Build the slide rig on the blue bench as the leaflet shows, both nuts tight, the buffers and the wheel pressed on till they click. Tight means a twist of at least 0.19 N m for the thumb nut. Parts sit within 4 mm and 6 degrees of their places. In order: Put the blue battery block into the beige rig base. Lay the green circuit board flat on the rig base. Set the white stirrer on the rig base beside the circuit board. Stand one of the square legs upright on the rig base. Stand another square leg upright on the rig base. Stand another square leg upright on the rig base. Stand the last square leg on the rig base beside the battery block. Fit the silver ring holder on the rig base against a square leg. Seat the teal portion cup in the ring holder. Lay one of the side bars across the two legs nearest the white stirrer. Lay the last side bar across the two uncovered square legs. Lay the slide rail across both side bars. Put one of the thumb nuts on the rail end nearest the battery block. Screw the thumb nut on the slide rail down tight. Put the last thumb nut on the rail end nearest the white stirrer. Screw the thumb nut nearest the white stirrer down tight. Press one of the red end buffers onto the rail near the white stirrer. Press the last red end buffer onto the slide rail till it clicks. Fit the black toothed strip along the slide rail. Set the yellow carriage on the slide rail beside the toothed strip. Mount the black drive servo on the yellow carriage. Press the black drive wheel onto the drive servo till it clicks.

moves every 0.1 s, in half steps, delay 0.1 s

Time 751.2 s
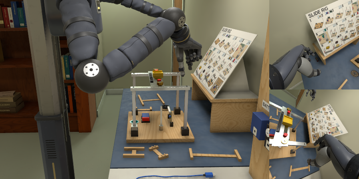C518 R546555482511599505549490587037t515510624i515582625m506543574r490540566l478539560e469542422 L569556635496593463401501513037t515489624i515418625m506457574r490460566l479461560e474482662

R516522460506472503500 L517498522493480502500
R516528460504472504500 L514496520494484500500
R515530462504472504500 L510496513496490501500
R512528464504474504500 L504500507499494501500
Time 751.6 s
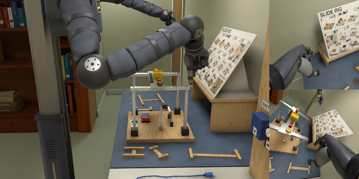C518 R549561473507599510530488595037t515510624i515582625m506543574r490540566l478539560e472539419 L572555639500591458400500501037t515489624i515418625m506457574r490460566l479461560e474483662

R514526469504478504500 L501500501
R512520476503484503500
R507514484501488501500
R503508491
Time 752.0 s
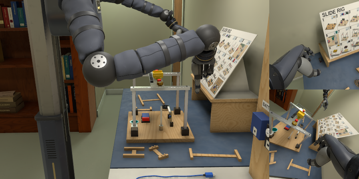C518 R552565468503599514517486598037t515510624i515582625m506543574r490540566l478539560e475537419 L572555639500591458400500500037t515489624i515418625m506457574r490460566l479461560e474483662

R500504497
hold
L500500500
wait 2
Re503508503 L500504500e500502500
